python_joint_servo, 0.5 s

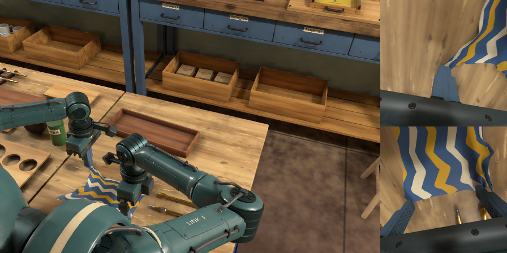R joints 66 32 -86 102 68 -86 -19, 418 -100 13, 0 0 -100, 100 -1 0, 108. L joints 63 22 -74 77 65 -89 -38, 516 108 13, 0 0 -100, -100 -1 0, 0. Torso joints 387. Base. Camera -148 -415 816, 74 23 -63, 33 -94 4
right.servo_j([1.144, 0.553, -1.495, 1.779, 1.186, -1.500, -0.338])
right.gripper.move(0.108)
left.servo_j([1.100, 0.392, -1.289, 1.342, 1.130, -1.556, -0.670])
left.gripper.move(0.000)
torso.move(0.387)
base.move(0.000, 0.000, 0.000)

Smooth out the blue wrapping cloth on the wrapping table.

right.servo_j([1.140, 0.551, -1.500, 1.770, 1.185, -1.499, -0.342])
left.servo_j([1.111, 0.365, -1.286, 1.264, 1.134, -1.544, -0.717])
